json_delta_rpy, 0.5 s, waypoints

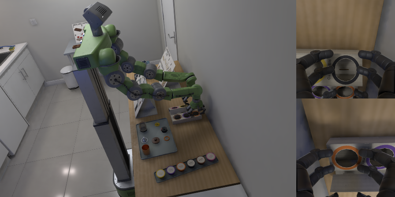R 597 -45 38, 0 9 -100, -100 -1 0, 46, tips 19 -31 130, 18 32 130, -18 31 130, -18 -31 130. L 592 79 53, 1 4 -100, 100 1 1, 45, tips 19 31 131, 18 -31 131, -18 -31 130, -18 31 131. Base. Camera 257 -1236 1203, -1 79 -61, 98 -11 -15

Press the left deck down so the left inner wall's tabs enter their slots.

{"right": {"position": {"x": -6.2, "y": -0.1, "z": -15.2}, "rotation": {"roll": 0.9, "pitch": 0.1, "yaw": -0.1}, "grip": 0.47, "thumb": {"thumb_x": -0.5, "thumb_y": -2.0, "thumb_z": 2.0}, "index": {"index_x": 0.0, "index_y": 10.1, "index_z": 7.3}, "middle": {"middle_x": 0.0, "middle_y": 0.9, "middle_z": 0.8}}, "left": {"position": {"x": 1.6, "y": -4.9, "z": -11.7}, "rotation": {"roll": 0.0, "pitch": 0.1, "yaw": 0.0}, "thumb": {"thumb_x": 0.0, "thumb_y": 0.1, "thumb_z": 0.0}, "index": {"index_x": 0.0, "index_y": -0.4, "index_z": -0.1}, "middle": {"middle_x": 0.0, "middle_y": -0.6, "middle_z": 0.9}, "ring": {"ring_x": 0.0, "ring_y": -0.1, "ring_z": -1.1}}, "base": {"forward": -0.1, "left": 0.1, "turn_left": 0.0}}
